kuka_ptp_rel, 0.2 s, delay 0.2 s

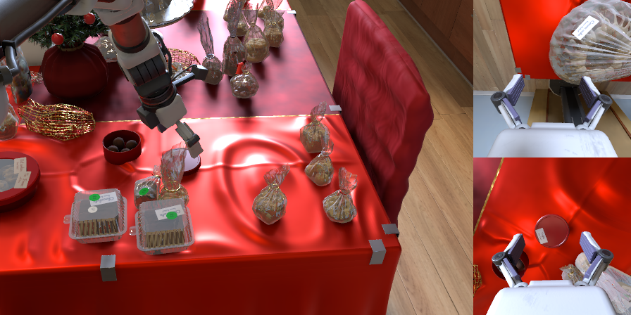R joints 93 13 58 -37 -23 -106, 679 -441 58, 19 -28 -94, -82 -58 0, 96. L joints 122 0 99 0 -23 0, 563 249 201, 0 0 -100, 0 -100 0, 96. Torso joints 770. Camera -168 -434 704, 77 -11 -63, -11 -99 4

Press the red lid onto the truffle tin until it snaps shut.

R: PTP_REL {A1 -2.10, A2 -0.13, A3 -2.35, A4 1.73, A5 0.11, A6 -1.68}
